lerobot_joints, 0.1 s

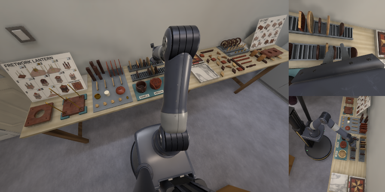R joints 8 43 78 -10 21 -30, 688 -99 942, 60 -15 -78, 36 -83 43, 24. Torso joints 474. Base. Head -12 57. Camera 10 139 1486, 53 -11 -84, -20 -98 0
{"j1.pos": 7.7, "j2.pos": 42.7, "j3.pos": 78.5, "j4.pos": -10.2, "j5.pos": 20.8, "j6.pos": -29.8, "grip.pos": 22, "t1.pos": 474.3, "forward.pos": 0.0, "left.pos": 0.0, "turn_left.pos": 0.0, "pan.pos": -11.6, "tilt.pos": 57.3}

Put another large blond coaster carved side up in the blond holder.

{"j1.pos": 7.0, "j2.pos": 46.4, "j3.pos": 71.2, "j4.pos": -3.5, "j5.pos": 26.0, "j6.pos": -28.0, "grip.pos": 22, "t1.pos": 474.3, "forward.pos": 0.2, "left.pos": 0.0, "turn_left.pos": 0.0, "pan.pos": -11.6, "tilt.pos": 57.3}
